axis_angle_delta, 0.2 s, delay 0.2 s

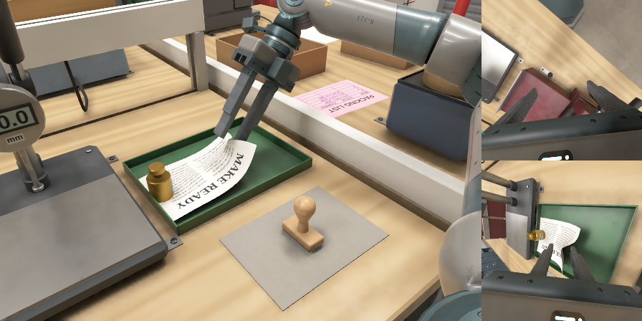R 340 -684 69, 43 44 -79, -55 -57 -62, 43. L 678 -79 245, 0 0 -100, 0 100 0, 128. Camera 213 -121 409, 16 -81 -57, -99 -17 -3

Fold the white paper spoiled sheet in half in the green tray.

right position: 1.1 1.1 -2.1; gripper: 3.9
left position: 0.0 0.0 0.0
